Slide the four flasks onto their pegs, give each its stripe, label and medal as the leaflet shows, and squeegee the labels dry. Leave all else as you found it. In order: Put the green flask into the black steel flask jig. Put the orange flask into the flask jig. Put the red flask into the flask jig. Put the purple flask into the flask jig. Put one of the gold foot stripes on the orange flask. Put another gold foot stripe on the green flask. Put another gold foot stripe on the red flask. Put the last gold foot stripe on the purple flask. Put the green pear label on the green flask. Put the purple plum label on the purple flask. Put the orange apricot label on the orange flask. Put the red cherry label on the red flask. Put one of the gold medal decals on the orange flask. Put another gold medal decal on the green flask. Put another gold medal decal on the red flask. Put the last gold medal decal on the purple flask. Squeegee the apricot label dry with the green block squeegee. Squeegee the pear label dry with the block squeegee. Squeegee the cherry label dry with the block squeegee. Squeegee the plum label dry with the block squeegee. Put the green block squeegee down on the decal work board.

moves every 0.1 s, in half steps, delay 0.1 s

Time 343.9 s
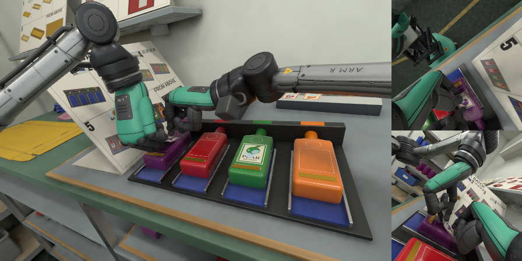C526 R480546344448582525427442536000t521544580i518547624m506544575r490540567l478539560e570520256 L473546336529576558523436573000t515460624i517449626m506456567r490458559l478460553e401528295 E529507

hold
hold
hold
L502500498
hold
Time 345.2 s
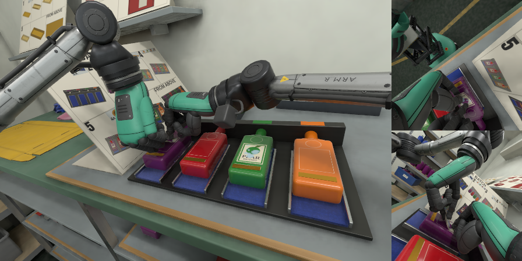C526 R479548344448582525427442536000t521544580i518548625m506544575r490540567l478539560e569522256 L473546336529576558523436573000t515460624i517449626m506456567r490458559l478460553e401528295 E529507

hold
L500500500
Ri499501500
hold
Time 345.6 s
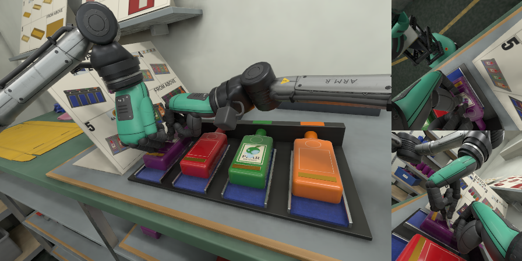C526 R479549344448582525427442536000t521544580i517548624m506544575r490540567l478539560e569522256 L473546336529576558523436573000t515460624i517449626m506456567r490458559l478460553e401529296 E529507

Ri499502501
Ri500501500
Lt500495498
Ri500499500
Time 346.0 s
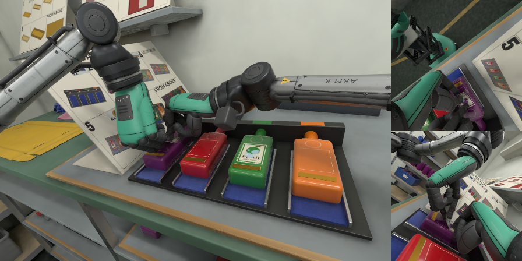C526 R479549344448582525427442536000t521544580i517549625m506544575r490540567l478539560e569522256 L473546336529576558523436573000t516460624i517449626m506456567r490458559l478460553e401529296 E529507

Ri500498499
Ri500497499
Ri500498500 Lt501495499i501504499
R500506502 L500496500t500498500i500501500
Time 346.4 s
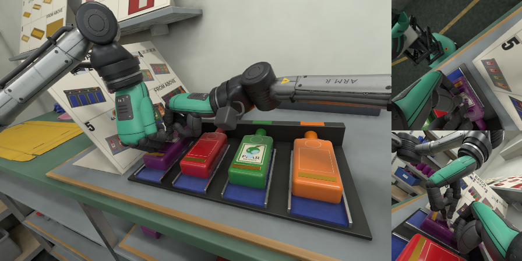C526 R479549344448582525427442536000t521544580i517550625m506544575r490540567l478539560e569522256 L473546336529576558523436573000t515461624i517449625m506456567r490458559l478460553e401529296 E529507

Ri500498499 L500492498t500501500i500499500
Ri500498499
R500506502 L498494496t500502499i500498500
Ri500501500 Lt500502500i499494501
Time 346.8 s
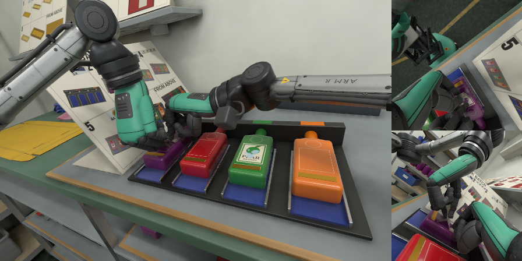C526 R479549344448581525427442536000t521544580i517548624m506544575r490540567l478539560e569522256 L473545336529576558523436573000t515462625i517450625m506456567r490458559l478460553e402528296 E529507

R500508504i500501500 L498496494t500505500i498488501m500500501r500500501l500500501
R502508504 L496496494i498488499m500501504r500501503l500500503
R502508504 L496498494t500502500i499490498m500501505r501502503
L496498492t500499500i499493498m500501505r501502503l500500503
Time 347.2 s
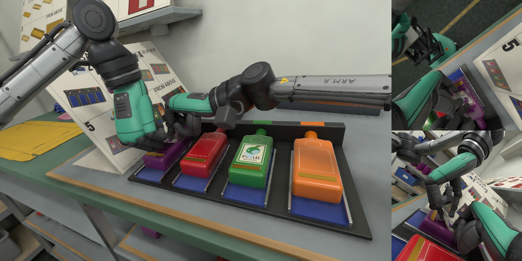C526 R479549344448581525427442536000t521544580i517547624m506544575r490540567l478539560e569522257 L473545335529576558523436573003t515467624i516442626m506456568r490459560l478460554e401528295 E529507

R500508504 L496498492r500501503
R500508504i499502501 L496498494m500500502r500500502l500500502
Li499500500r500499503l501501503
Li500502501m500500501l501500501
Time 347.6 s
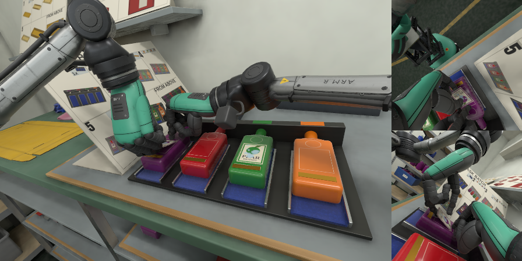C526 R479549345448582525427442536000t521544580i517547624m506544575r490540567l478539560e569523257 L473545334529576558523436573005t515466624i515435624m506457573r490460564l478460557e401528295 E529507

Ri499500500 Li500503501l501501501
Ri500499500 Li500504501
Li500504500
Li500503500
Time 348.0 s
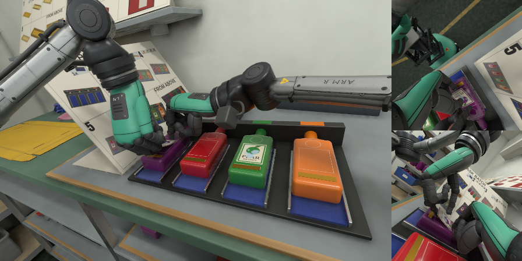C526 R479549345448582525427442536000t521544580i517549625m506544575r490540567l478539560e569523257 L473545334529576558523436573004t515466624i515437625m507457574r490460566l479461559e401528295 E529507

Li500503500
Ri500498499
hold
Ri500497499
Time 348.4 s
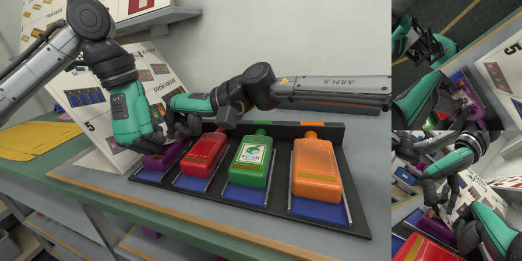C526 R479549345448581525427442536000t521544580i517549625m506544575r490540567l478539560e569523257 L473545334529576558523436573002t515466624i516441626m507457574r490460566l479461559e401528295 E529507

L498502502
Ri501495498
Ri500497499
Ri500497499 Li500499500
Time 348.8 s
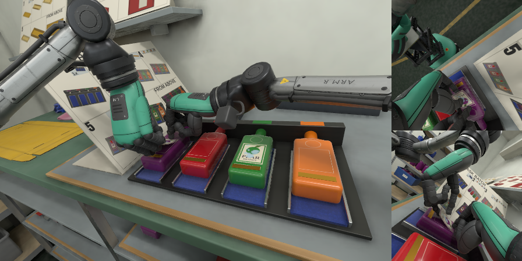C526 R479549345448581525427442536000t521544580i517549625m506544575r490540567l478539560e569523257 L472545334529576558523436573002t515466624i516442626m507457574r490460566l479461559e400529295 E529507

Ri500498499
R500506500i500497499
Ri500496499
Ri500497499
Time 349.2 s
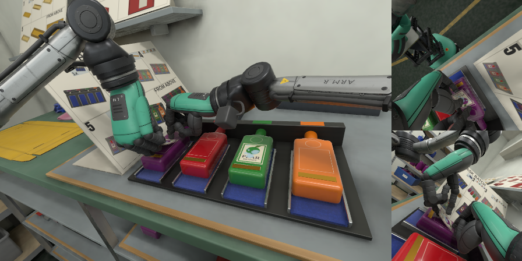C526 R479549345448581525427442536000t521544580i517549625m506544575r490540567l478539560e569523257 L472545334529576558523436573002t515466624i516441626m507457574r490460566l479461559e400529295 E529507

Ri501496498
Ri501495498
R500506502 L502500502
R500506504i500498500
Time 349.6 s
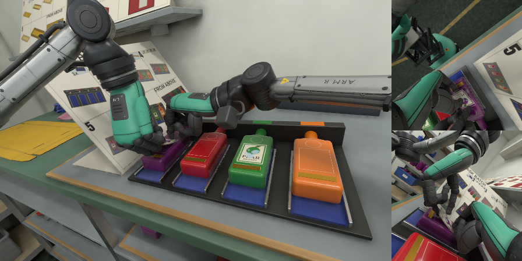C526 R479549345448581525427442536000t521544580i517550625m506544575r490540567l478539560e569523257 L472545334529576558523436573002t515466624i516441626m507457574r490460566l479461559e400529295 E529507

R502506506i500498499e498514504 L502498502
R502506506i500497499e498518504 L502498504
R502506506i500496499e498514504 L502500504
R502506506i500497499e498512504 L500502504
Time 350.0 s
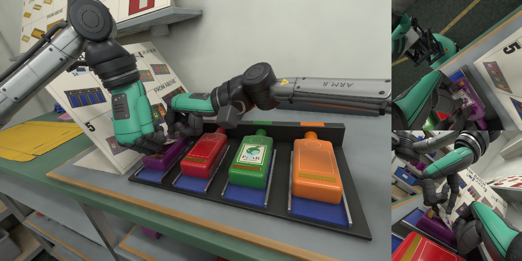C526 R480549346448581525427442536000t521544580i517550625m506544575r490540567l478539560e569525258 L473545335529576558523436573002t515466624i516441626m507457574r490460566l479461559e401529295 E529507

Ri501494498e498512504 L500502504
R500506504 L502498504
hold
R502504502
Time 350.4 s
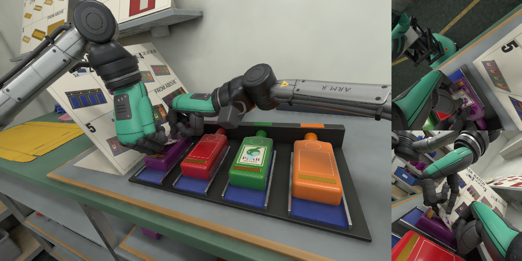C526 R480550347448582525427442536000t521544580i517547624m506544575r490540567l478539560e568527258 L473546335529576558523436573002t515466624i516441626m507457574r490460566l479461559e401529296 E529507

R502498502 L502500502
R500490502 L502500504
R498484498i500497499 L502500504
R496482492i500499500 L502500502i499499500
